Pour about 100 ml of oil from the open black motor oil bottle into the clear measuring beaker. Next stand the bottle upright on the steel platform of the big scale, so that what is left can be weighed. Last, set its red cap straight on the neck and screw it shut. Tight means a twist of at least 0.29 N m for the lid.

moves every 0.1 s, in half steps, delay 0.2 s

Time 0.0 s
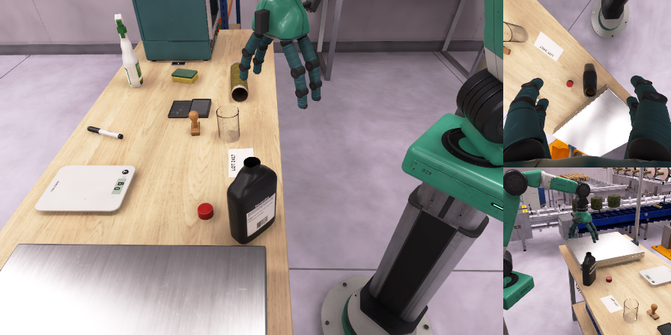C542 R511570389500600500569500427126t518426647i518574647m482574647r482426647e585493389

hold
R502504498498504500500
R507510495494508497500
R514522490487518492500
R519534485479528489500
R523546479472540484500
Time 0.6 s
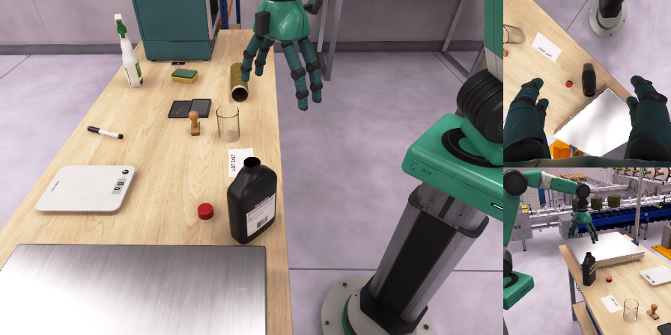C542 R512571388501600498566498425126t518426647i518574647m482574647r482426647e585493389

R528550474467550481500
R531550472465556478500
R529546472465558478500
R524540475465560478500
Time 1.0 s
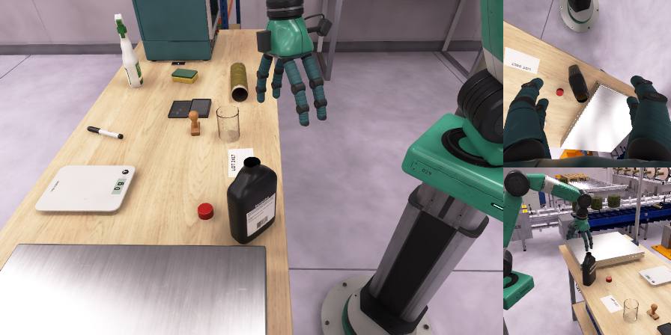C542 R517580383508597478542477412126t518426647i518574647m482574647r482426647e583494392

R518534476467560477500
R515530480468560475500
R511526481469558475500
R506522487471558475500
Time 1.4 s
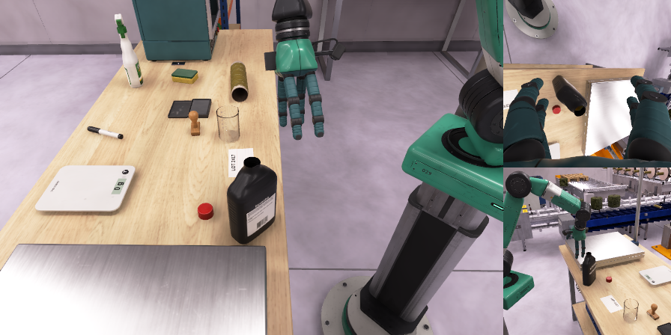C542 R521587378509588454501453412126t518426647i518574647m482574647r482426647e581495395

R504520488471560475500
R501520494472560473500
R498518498472560473500
R498518502472560471500
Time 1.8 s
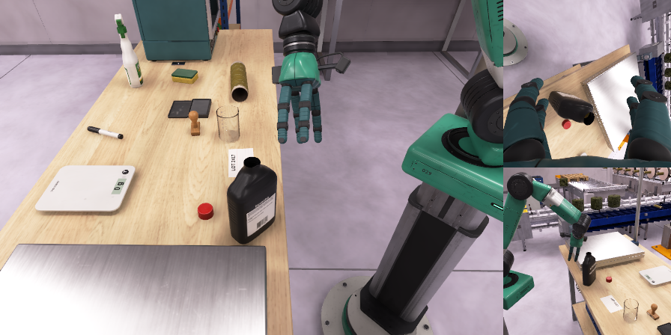C542 R522591374499575434456440433126t518426647i518574647m482574647r482426647e579496401

R495516505474560472500
R494516511474560472500
R494516515474560472500
R493518519474560472500
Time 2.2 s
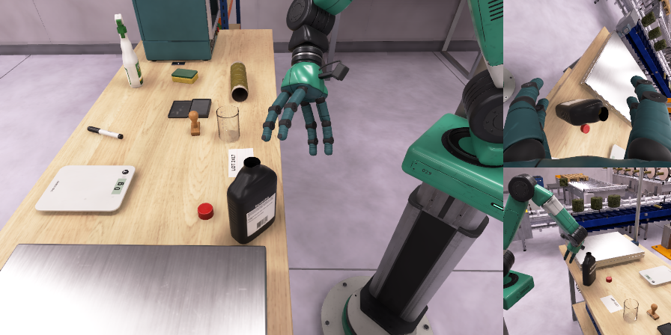C542 R521594375486565425428442463126t518426647i518574647m482574647r482426647e578497404

R492520523474558470500
R494520527474558470500
R495520532474558470500
R498522536474560470500
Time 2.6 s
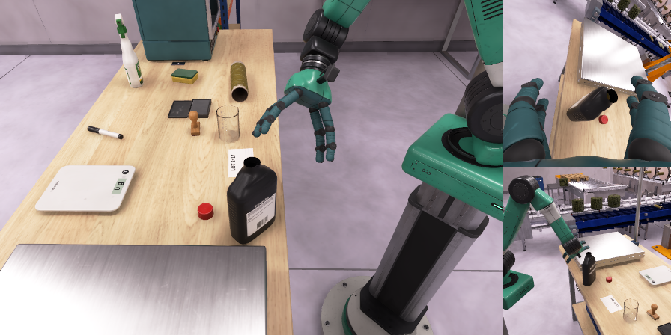C542 R519597378468556424411455505126t518426647i518574647m482574647r482426647e578498408

R500526538474558470500
R502530539476556470500
R504534539478556470500
R506528529483542479500
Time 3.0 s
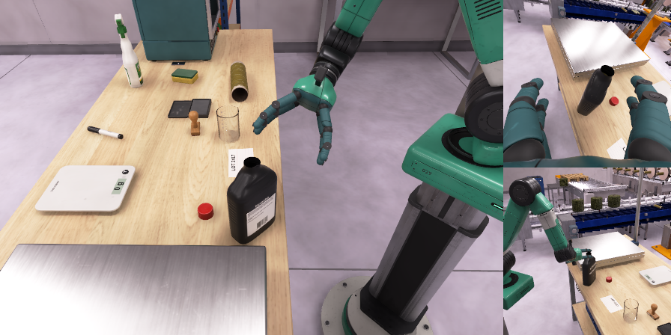C542 R518601386450552431414478545126t518426647i518574647m482574647r482426647e577500413

R503514517
hold
R498500500500500500500
hold
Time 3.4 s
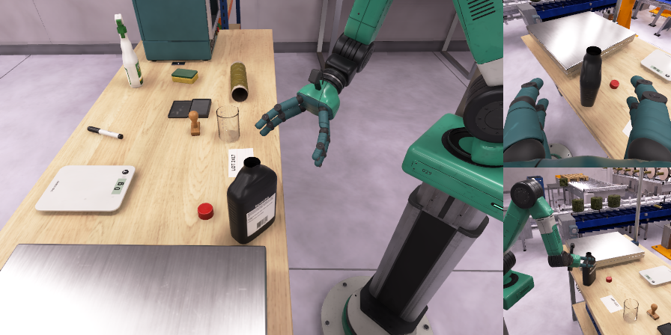C542 R519606391441552438425493566126t518426647i518574647m482574647r482426647e576502417

hold
R497528506497510493500
R495556507494518489500
R491578503491518491500
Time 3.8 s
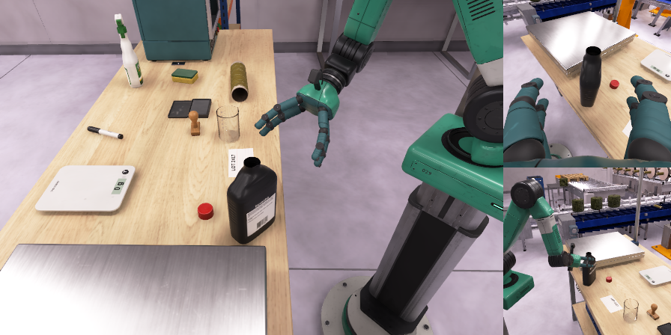C542 R518606391441552438425493566126t518426647i518574647m482574647r482426647e576502417

R490578496495510495500
R491562493
R493542495
R496522497
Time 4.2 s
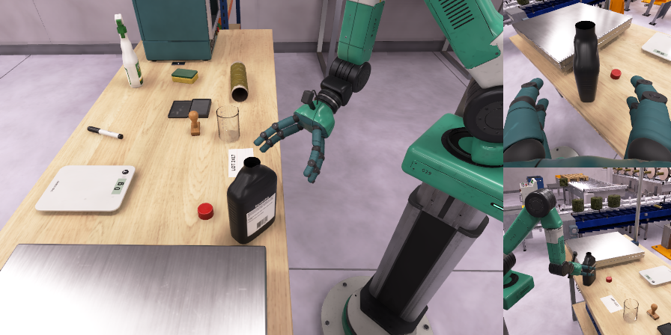C542 R517620391438553442432500573126t518426647i518574647m482574647r482426647e566510422

hold
hold
hold
R495504493t500512500i500488500m500488500r500512500
R488508488
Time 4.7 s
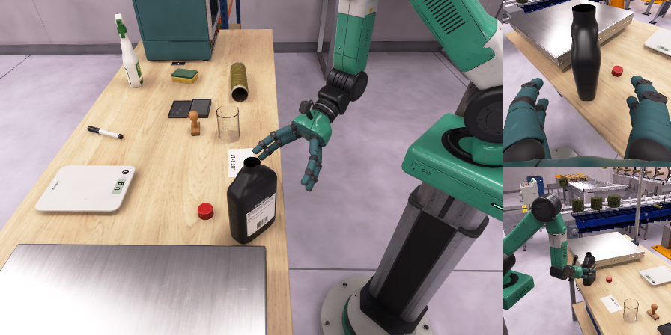C542 R516624391438553442432500573126t518426647i518574647m482574647r482426647e560515424

R473516476t500511499i500489499m500489499r500511499
R463522464t500507499i500490499m500490499r500510499
R452528454t500506500i500489500m500489500r500511500
R447530449t500505500i500495500m500495500r500505500
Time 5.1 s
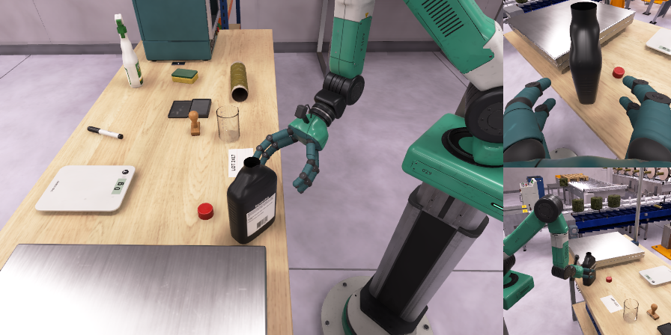C542 R513626388438553442432500573106t518439646i518561647m482561647r482439647e558517422

R447530449t500506500i500495500m500495500r500505500
R454528456t500507500i500496500m500496500r500504500
R466520468t500504501i500485500m500485500r500515500
R479512480t500501500i500498500m500498500r500502500
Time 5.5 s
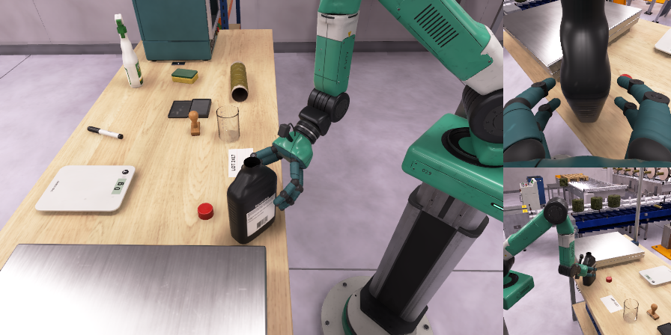C542 R503631378438553442432500573090t518447646i518552647m482552647r482448647e549522414

R489506490i500497500m500497500r500503500
Rt500501500i500505500m500505500r500495500
Rt500502500
hold
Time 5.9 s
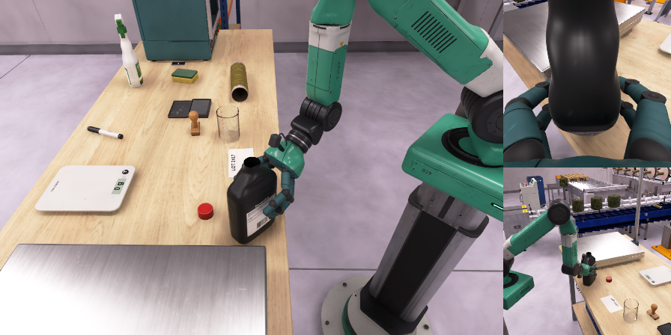C542 R499634375438553442432500573081t518449647i518546647m482546647r482454647e545525409

hold
Rt500506500i500495500m500495500r500505500
Ri500495500m500495500r500505500
hold
Rt500503500i500495500m500495500r500505500
Ri500495500m500495500r500505500
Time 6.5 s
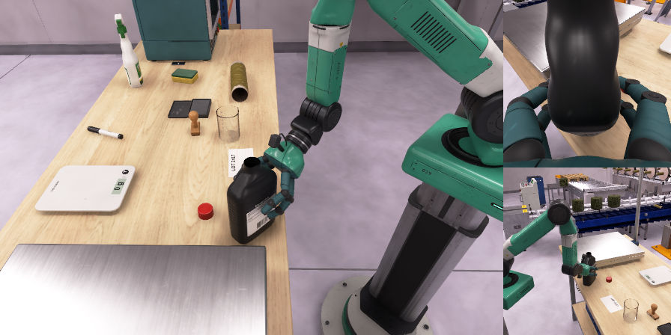C542 R499634375438553442432500573074t518455647i518545647m482545647r482455647e545525409

Rt500504500i500495500m500495500r500505500
Rt500505500i500495500m500495500r500505500
Rt500505500i500495500m500495500r500505500
Rt500505500i500495500m500495500r500505500
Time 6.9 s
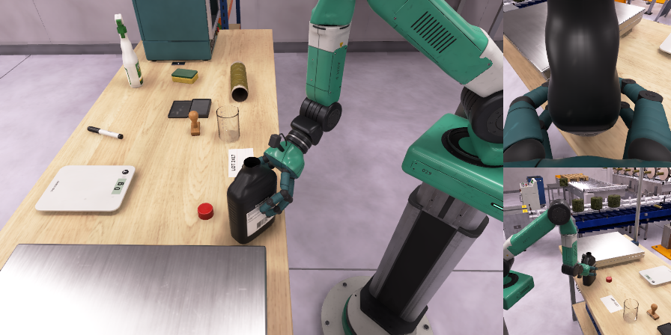C542 R499634375438553442432500573065t518459647i518540647m482540647r482460647e545525409

Rt500505500i500495500m500495500r500505500
Rt500505500i500495500m500495500r500501500
R500500500t500499500i500499500m500495500
R500494500t500514497i500481496m500481496r500520496
R500484500t500528491i500462486m500463486r500539486
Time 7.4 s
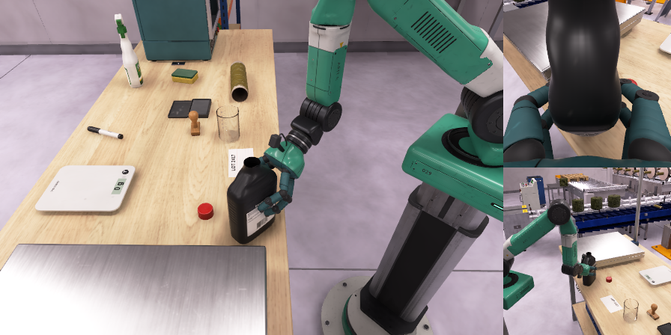C542 R499634375438553442432500573054t518464647i518535647m482534647r482464647e545525409

R500468500t500539484i500450474m500450474r500552474
R499446504t500537485i500450475r500550475
R498436516498502500500
R492432535498504498500r500549476
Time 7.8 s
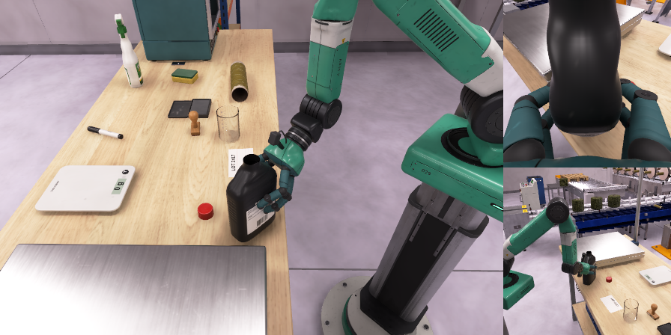C542 R499631375438553442432500573050t518467646i518533646m482533646r482467646e547523409

R487446561497506495500
R479462586495508495500
R477482606493510495500
R478492618493512495500
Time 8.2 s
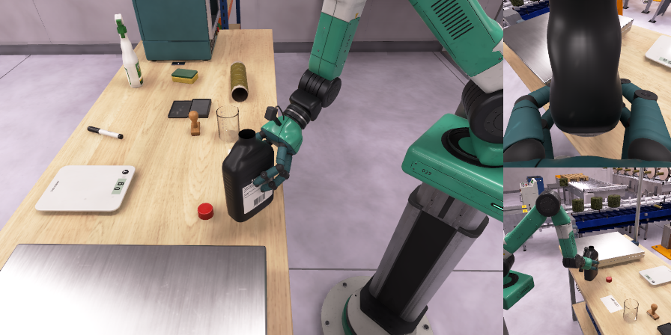C542 R497619384438554443434503575050t518467646i518533646m482533646r482467646e557514413

R485496621491512493500
R491496622491512493500
R497496623491510495500
R501498626491510495500
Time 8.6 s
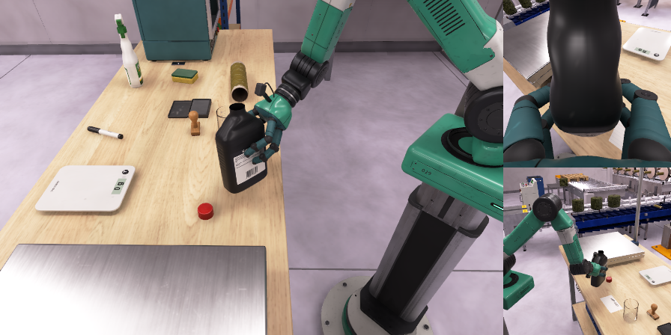C542 R494619404436554445439510579050t518467646i518533646m482533646r482467646e559515422

R505500624491512495500
R510500619491512495500
R512500603489510494500
R511504585483508491500
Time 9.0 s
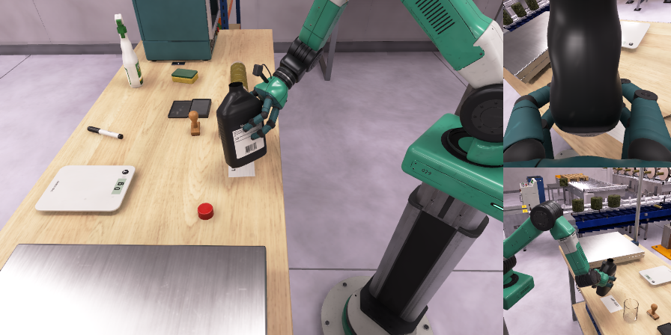C542 R494619430434553446446518582050t518467646i518533646m482533646r482467646e564521439

R509508560478506488500
R505514535474502484500
R501516516470502483500
R499520508469500481500
